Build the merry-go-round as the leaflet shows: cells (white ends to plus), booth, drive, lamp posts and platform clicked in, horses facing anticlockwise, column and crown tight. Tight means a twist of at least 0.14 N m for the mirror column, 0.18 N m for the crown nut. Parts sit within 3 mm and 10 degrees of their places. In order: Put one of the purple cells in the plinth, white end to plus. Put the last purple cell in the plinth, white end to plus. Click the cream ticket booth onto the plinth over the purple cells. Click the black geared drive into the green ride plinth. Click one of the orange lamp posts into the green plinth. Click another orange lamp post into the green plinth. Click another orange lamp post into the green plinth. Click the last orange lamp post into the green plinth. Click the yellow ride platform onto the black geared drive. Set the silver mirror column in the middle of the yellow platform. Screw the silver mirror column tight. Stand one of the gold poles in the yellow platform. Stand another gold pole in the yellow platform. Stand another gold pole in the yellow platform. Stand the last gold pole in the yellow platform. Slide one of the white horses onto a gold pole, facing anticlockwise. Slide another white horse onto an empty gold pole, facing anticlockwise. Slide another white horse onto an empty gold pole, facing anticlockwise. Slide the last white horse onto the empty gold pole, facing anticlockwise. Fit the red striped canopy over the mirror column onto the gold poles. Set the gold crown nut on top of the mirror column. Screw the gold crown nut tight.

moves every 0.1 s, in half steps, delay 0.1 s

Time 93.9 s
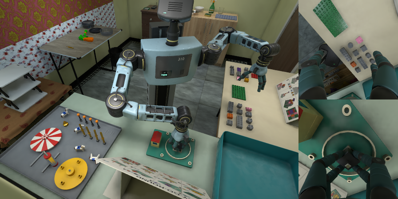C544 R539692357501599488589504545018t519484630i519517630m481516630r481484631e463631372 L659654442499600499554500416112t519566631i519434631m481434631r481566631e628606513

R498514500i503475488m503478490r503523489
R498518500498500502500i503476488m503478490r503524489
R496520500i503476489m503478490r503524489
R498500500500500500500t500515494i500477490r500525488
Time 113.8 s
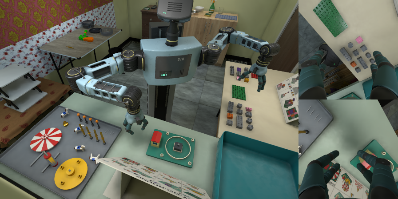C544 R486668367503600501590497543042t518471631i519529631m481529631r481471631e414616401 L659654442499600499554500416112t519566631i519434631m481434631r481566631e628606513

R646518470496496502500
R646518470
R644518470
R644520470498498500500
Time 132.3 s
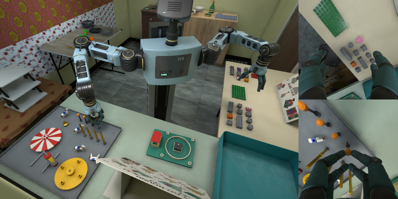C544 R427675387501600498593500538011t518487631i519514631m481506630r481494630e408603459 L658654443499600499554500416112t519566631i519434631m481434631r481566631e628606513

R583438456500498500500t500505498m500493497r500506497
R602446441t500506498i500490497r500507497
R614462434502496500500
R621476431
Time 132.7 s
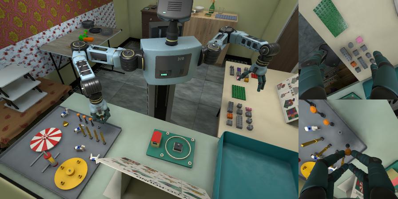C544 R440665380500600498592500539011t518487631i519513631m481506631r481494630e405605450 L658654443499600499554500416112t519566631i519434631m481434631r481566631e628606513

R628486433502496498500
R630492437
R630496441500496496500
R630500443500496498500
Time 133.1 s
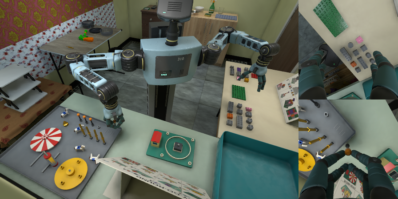C544 R460663369500600500592500540011t518487631i519513632m481506631r481494630e405610425 L658654442499600499554500416112t519566631i519434631m481434631r481566631e628606513

R628502443500494498500
R626500441e571528365
R624498441500496498500e579516376
R624496439500496496500e592514385
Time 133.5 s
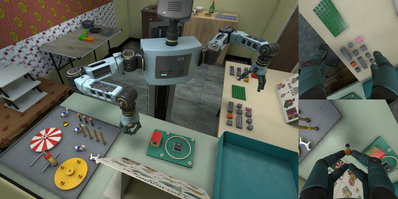C544 R483663359501600501590499543011t518487631i519513632m481506631r481494630e417616396 L659654442499600499554500416112t519566631i519434631m481434631r481566631e628606513

R622496439e597510397
R622494437498496498500
R618502435498496498500
R616516436
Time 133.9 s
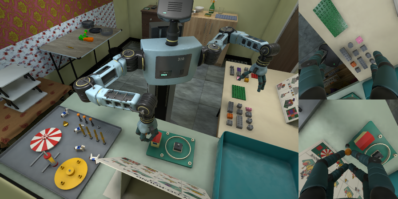C544 R501662350501600502590498545011t518487631i519513632m481506631r481494630e430618384 L659654442499600499554500416112t519566631i519434631m481434631r481566631e628606513

R602538445
R581560456498498498500
R552570470
R525566484
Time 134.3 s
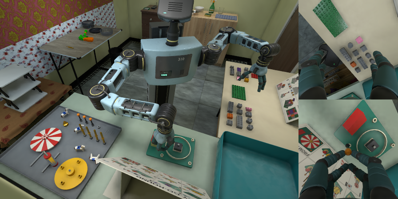C544 R517669342501600502589498546010t518487631i519513632m481506631r481494630e447620374 L659654442499600499554500416112t519566631i519434631m481434631r481566631e628606513

R508552493
R500534500
hold
hold
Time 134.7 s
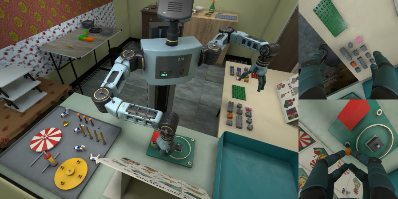C544 R520677341502600501589498546010t518487631i519513632m481506631r481494630e450624373 L659654442499600499554500416112t519566631i519434631m481434631r481566631e628606513

R498502500
hold
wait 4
R494498502
hold
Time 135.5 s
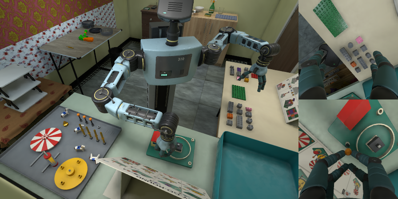C544 R520677340502600501589498546010t518487631i519513632m481506631r481494630e450625374 L659654442499600499554500416112t519566631i519434631m481434631r481566631e628606513

hold
hold
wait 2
R498502502500500498500
R498506500500500496500
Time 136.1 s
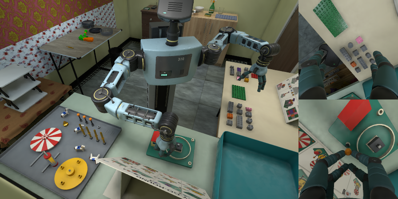C544 R519677341502600501589498546010t518487631i519513632m481506631r481494630e450625374 L659654442499600499554500416112t519566631i519434631m481434631r481566631e628606513

R498510500
R498514500
R498516502
R498516502
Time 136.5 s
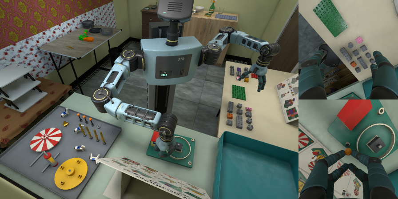C544 R519678340504600501589496546010t518487631i519513632m481506631r481494630e449625374 L659654442499600499554500416112t519566631i519434631m481434631r481566631e628606513

R498516502
R498514502
R498514500
R498514500
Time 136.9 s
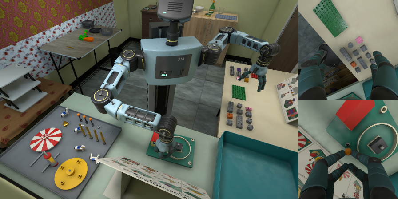C544 R520681341504600501589496546010t518487631i519513632m481506631r481494630e449627374 L659654442499600499554500416112t519566631i519434631m481434631r481566631e628606513

R498512500
R498498502
hold
hold
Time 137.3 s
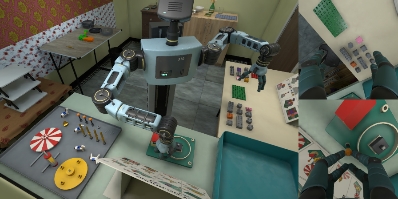C544 R520682340504600501589496546010t518487631i519513632m481506631r481494630e450627374 L659654443499600499554500416112t519566631i519434631m481434631r481566631e628606513

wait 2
Rt500504498i500490495
R498496502
R498494502
hold
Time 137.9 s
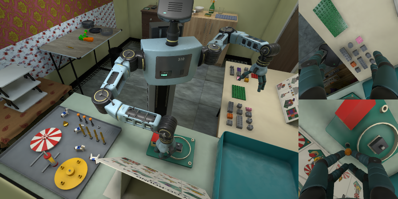C544 R520682340504600501589496546010t518487631i519513631m481506631r481494630e449627374 L659654442499600499554500416112t519566631i519434631m481434631r481566631e628606513

hold
R498500502
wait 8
Rt500503499i500495498m500497498r500503498
Rt500501500i500501500m500499500r500499500
Rt500498500i500502500m500502500r500498500
Rt500495500i500504500m500504500r500496500
Rt500490500i500509500m500514500r500487500
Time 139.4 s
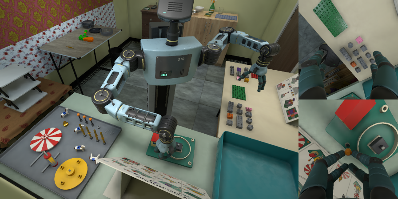C544 R520682340504600501589496546013t518485631i519515631m481507631r481492631e450627374 L659654442499600499554500416112t519566631i519434631m481434631r481566631e628606513

Rt500491500i500509500m500514500r500487500
Rt500496500i500505500
Rr500494500
hold
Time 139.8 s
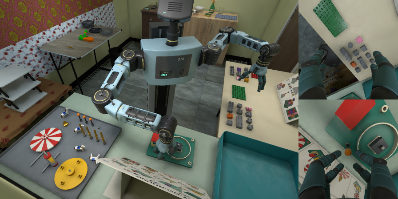C544 R520682340504600501589496546030t518477631i519522631m481520631r481480631e450627374 L659654442499600499554500416112t519566631i519434631m481434631r481566631e628606513

Rt500501500
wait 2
R496478500
R492458501
R480448507
R463452517
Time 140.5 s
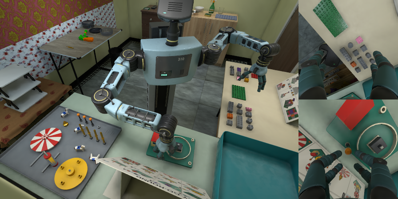C544 R519679340504600501589496546028t518478631i519522631m481522631r481478631e449626374 L659654442499600499554500416112t519566631i519434631m481434631r481566631e628606513

R432460535
R401466551500502502500
R380472561
R368478564502504502500
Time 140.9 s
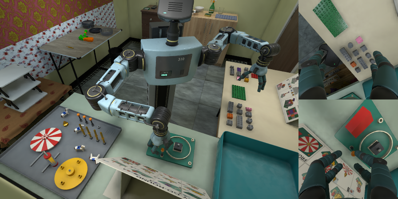C544 R511672344504600500589496546028t518478631i519522631m481522631r481478631e440623378 L659654442499600499554500416112t519566631i519434631m481434631r481566631e628606513

R364482568
R363484572502504502500
R363484574
R365484574500504504500
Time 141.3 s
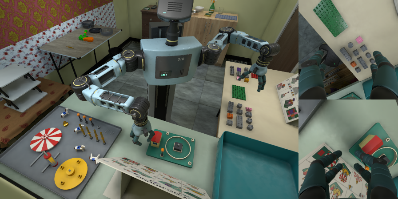C544 R490669354504600500590497544028t518478631i519522631m481522631r481478631e422620392 L659654442499600499554500416112t519566631i519434631m481434631r481566631e628606513

R365488574
R367494574500504504500
R367496572
R367496570502504504500e471456654
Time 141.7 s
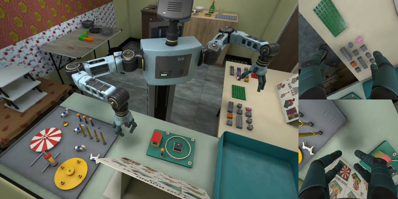C544 R468667365502600499591498542028t518478631i519522631m481522631r481478631e408614414 L659654442499600499554500416112t519566631i519434631m481434631r481566631e628606513

R363494570
R361494572500504502500
R361498572500504502500
R363502572
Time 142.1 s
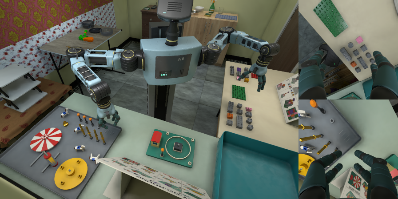C544 R446666376501600499591499541028t518478631i519522631m481522631r481478631e404606440 L659654443499600499554500416112t519566631i519434631m481434631r481566631e628606513

R365512570500502504500
R370522565e535484600
R396532556
R427538539500502502500
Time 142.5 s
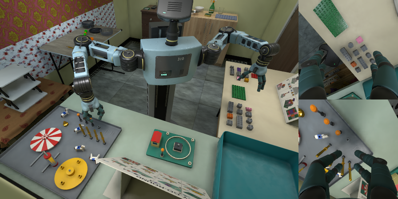C544 R424668386501600498592500539028t518478631i519522631m481522631r481478631e409601460 L658654443499600499554500416112t519566631i519434631m481434631r481566631e628606513

R460538523
R481534511
R492522505
R498512500
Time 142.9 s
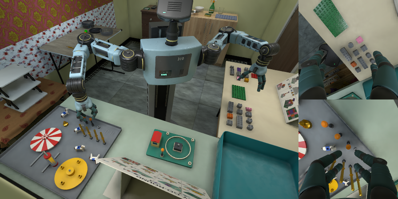C544 R414673391501600498592500539028t518478631i519522631m481522631r481478631e411601466 L658654443499600499554500416112t519566631i519434631m481434631r481566631e628606513

R500504502
R500502502
hold
hold
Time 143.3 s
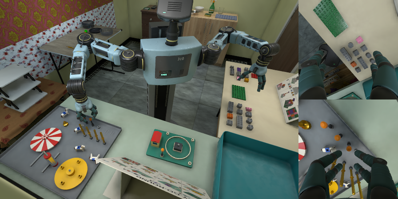C544 R414675392500600498592501539028t518478631i519522631m481522631r481478631e411601466 L658654443499600499554500416112t519566631i519434631m481434631r481566631e628606513

hold
hold
hold
R502500498
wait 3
R502514500
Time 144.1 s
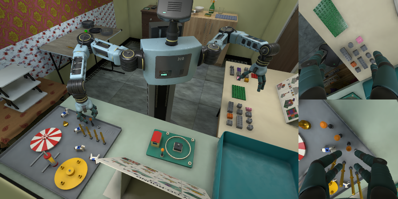C544 R414675392500600498592501539028t518478631i519522631m481522631r481478631e411601465 L658654443499600499554500416112t519566631i519434631m481434631r481566631e628606513

R504526500
R504540500
R504544500
R502540500
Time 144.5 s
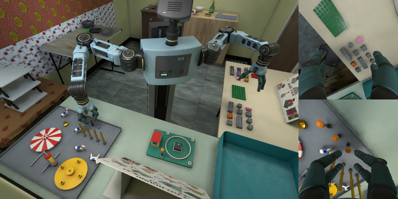C544 R415679392500600499592500539028t518478631i519522631m481522631r481478631e410601464 L658654443499600499554500416112t519566631i519434631m481434631r481566631e628606513

R502528500
R500516500
hold
hold
